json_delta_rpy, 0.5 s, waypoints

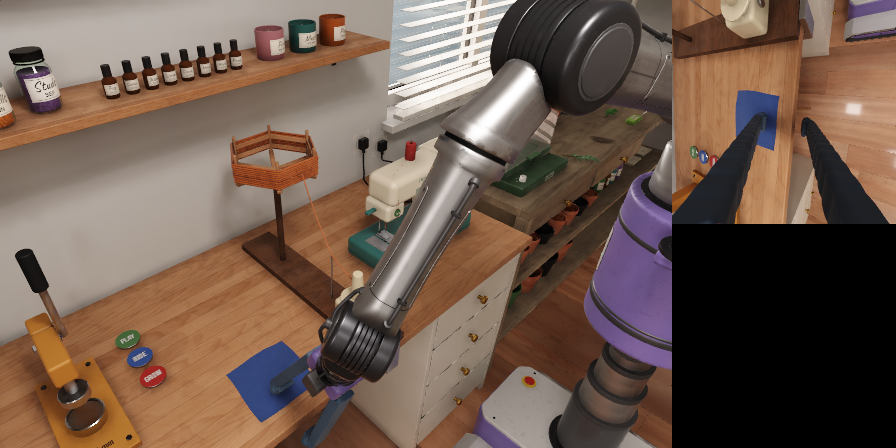R 393 772 758, 44 -2 -90, -90 4 -44, 94. Camera -84 1088 1616, 61 -55 -57, -67 -74 0

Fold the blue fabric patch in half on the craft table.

{"arm": {"position": {"x": -46.6, "y": 0.9, "z": -1.4}, "rotation": {"roll": 0.0, "pitch": 0.2, "yaw": 0.0}}}
